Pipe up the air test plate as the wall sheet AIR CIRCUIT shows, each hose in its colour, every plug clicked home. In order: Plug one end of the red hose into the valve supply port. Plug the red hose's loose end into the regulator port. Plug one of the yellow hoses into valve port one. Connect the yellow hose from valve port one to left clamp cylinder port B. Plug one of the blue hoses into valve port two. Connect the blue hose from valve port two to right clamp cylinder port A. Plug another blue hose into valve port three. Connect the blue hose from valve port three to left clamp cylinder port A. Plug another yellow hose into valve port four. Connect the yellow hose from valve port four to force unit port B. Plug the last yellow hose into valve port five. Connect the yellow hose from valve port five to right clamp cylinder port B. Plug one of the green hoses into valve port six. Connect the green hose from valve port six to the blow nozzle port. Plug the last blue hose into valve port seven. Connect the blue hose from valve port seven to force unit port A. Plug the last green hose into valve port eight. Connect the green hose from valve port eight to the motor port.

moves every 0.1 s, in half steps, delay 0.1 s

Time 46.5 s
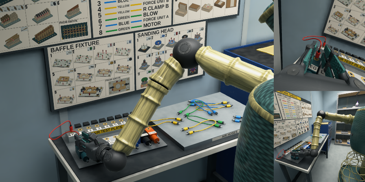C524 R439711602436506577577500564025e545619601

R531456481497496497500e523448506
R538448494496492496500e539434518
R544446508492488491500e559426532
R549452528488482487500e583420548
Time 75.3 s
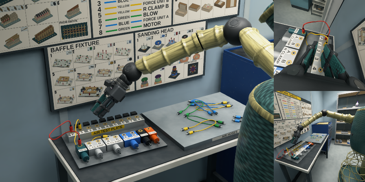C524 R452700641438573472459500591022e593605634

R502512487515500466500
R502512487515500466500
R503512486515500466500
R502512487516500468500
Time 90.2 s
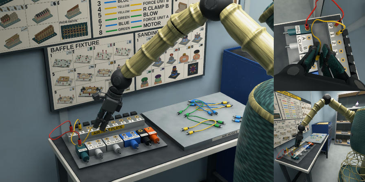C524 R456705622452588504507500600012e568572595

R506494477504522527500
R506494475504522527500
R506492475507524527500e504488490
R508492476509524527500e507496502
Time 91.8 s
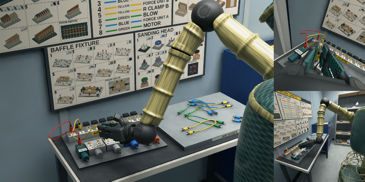C524 R461703604430524567569499573012e557590599

R490514510514516514500e478572524
R485512520511512512500e485562522
R481508527507508507500e498550527
R481508529504504504500e502536523
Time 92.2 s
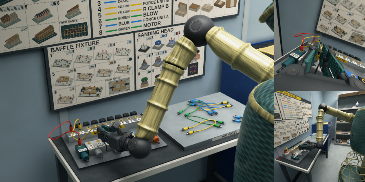C524 R459706607436511576577500564012e554604605

R482506531
R484502524
R488500514
R493500507
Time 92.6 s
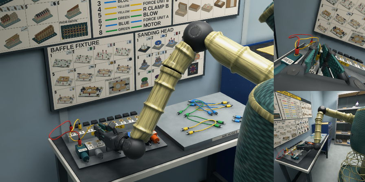C524 R455706612437509577577500563012e554607607

R496500504
hold
hold
R501500499
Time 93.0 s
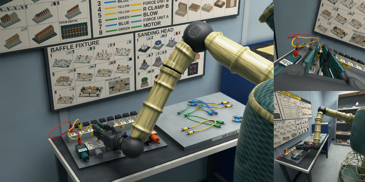C524 R455707613437509577577500564012e554607607

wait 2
R500506500
R501514499
R501516499
R500512500
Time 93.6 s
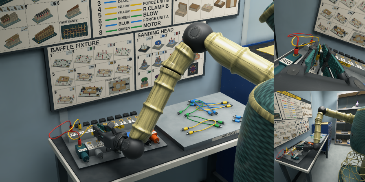C524 R455709613437509577577500564012e554609607

R500512500
R501514499
R501516499
R500520500
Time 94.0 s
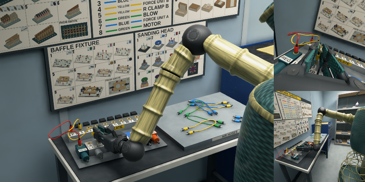C524 R455710613437508577577500564012e553611607

R500522500
R500526500
hold
hold
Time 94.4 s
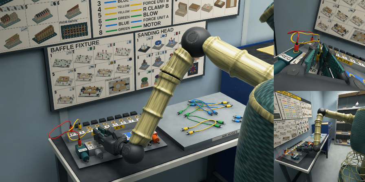C524 R455712613437507577577500563012e552612607

R500508500e500494497
R500500500
R501496499
R501496499
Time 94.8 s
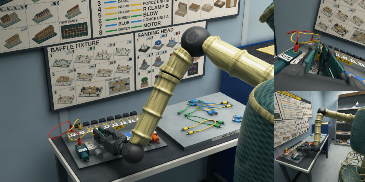C524 R455712613437509577577500564012e553611607

hold
hold
R501498499
R501500499500500500512
R501502499
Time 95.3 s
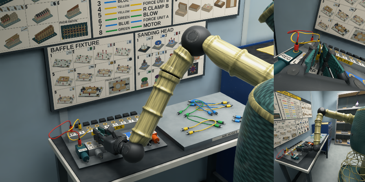C524 R455712613437509577577500564012e553611607

hold
hold
R501498499
R503498494
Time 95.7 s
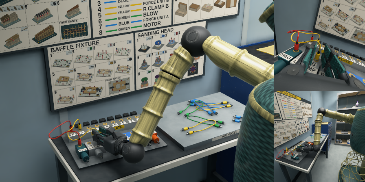C524 R455712613437509577577500564025e553611607

R507496490
R516486482
R522474476
R527462474499498499500e516458496
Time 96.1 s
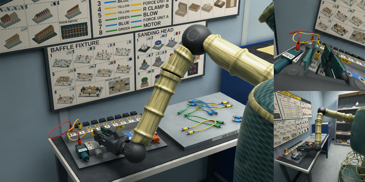C524 R458709610437509577577500564025e554608607

R532456475496496496500
R534454484492492491500
R538456496488488487500
R544468508483484483500
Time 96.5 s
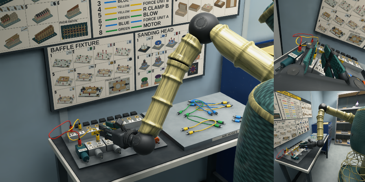C524 R466700606433518572573499568025e563595609

R546478514481482480500e589430531
R546484516478480477500
R548486518479478476500
R551486518479478476500
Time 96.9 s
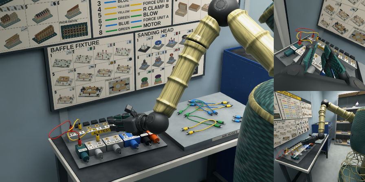C524 R476696609428539558562499578025e583582616

R551486518479478473500
R548486515481478471500e584434495
R549484516482478473500e573432480
R551484518485478473500e564432472
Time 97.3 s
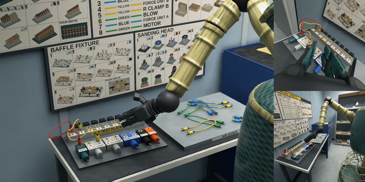C524 R487693613430559540549499587025e601569616

R551486518486476471500e552430459
R551486518488474473500e539432451
R551484518489472477500e529436447
R551484518493468481500e525444451
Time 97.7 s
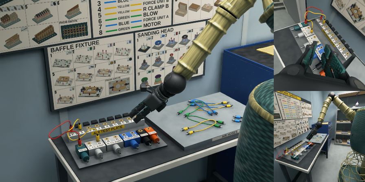C524 R498690616436574521531499595025e611555608

R552484519495466483500e525456459
R552488519496466484500
R551490521499464487500
R552494519500464489500
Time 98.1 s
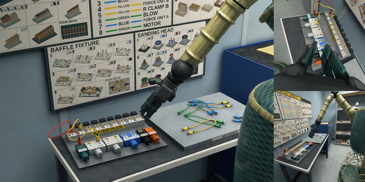C524 R509687620441581503505500600025e618549604

R552498519500462489500
R551500518500462489500
R549502519502462490500
R552504519502464490500
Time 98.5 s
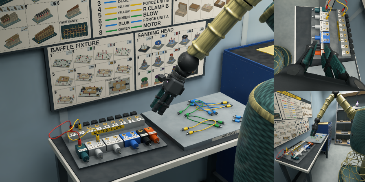C524 R520687624449585488477499597025e625548605

R553504521502464490500
R551504518503462492500
R551504518504462490500
R551504521506464492500
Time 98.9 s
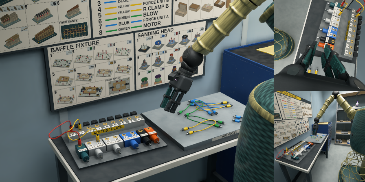C524 R532688628459588477451500587025e630549607

R551504521506464492500
R552504519506462492500
R552504519506462492500
R551504518506464492500
